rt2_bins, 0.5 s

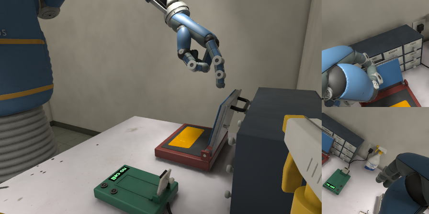R 653 -282 400, 0 0 -100, 100 0 0, 154, tips 26 -17 196, 37 167 199, 7 168 200, -22 168 194. L 909 171 224, -5 -26 -97, -100 0 6, 0, tips 56 -124 151, 50 -176 193, 10 -65 103, -18 -60 95. Camera 1143 -416 328, -49 82 -29, 87 50 -3

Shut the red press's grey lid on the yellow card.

0 128 128 128 128 128 128 0 128 128 128 128 128 128 128 128 128 128 128 128 169 140 123 130 140 129 255 127 128 128 128 128 128 128 128 128 128 128 128
